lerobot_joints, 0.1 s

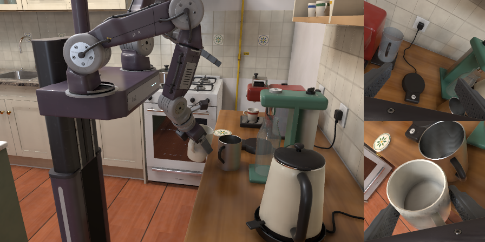R joints -11 62 135 134 52 5, 347 23 107, 24 63 -74, 77 -59 -26, 83. L joints 68 16 144 86 59 40, 364 347 355, 84 -21 -50, -9 -96 25, 110. Torso joints 880. Camera 474 -910 535, -19 92 -34, 98 20 0
{"right_j1.pos": -11.4, "right_j2.pos": 61.9, "right_j3.pos": 134.6, "right_j4.pos": 134.1, "right_j5.pos": 52.4, "right_j6.pos": 4.7, "right_grip.pos": 75, "left_j1.pos": 68.5, "left_j2.pos": 16.3, "left_j3.pos": 143.9, "left_j4.pos": 85.8, "left_j5.pos": 59.3, "left_j6.pos": 40.1, "left_grip.pos": 100, "t1.pos": 880.0}

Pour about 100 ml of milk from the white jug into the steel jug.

{"right_j1.pos": -11.3, "right_j2.pos": 61.9, "right_j3.pos": 134.7, "right_j4.pos": 134.0, "right_j5.pos": 52.5, "right_j6.pos": 4.6, "right_grip.pos": 66, "left_j1.pos": 68.5, "left_j2.pos": 16.3, "left_j3.pos": 143.9, "left_j4.pos": 85.8, "left_j5.pos": 59.3, "left_j6.pos": 40.0, "left_grip.pos": 100, "t1.pos": 880.1}
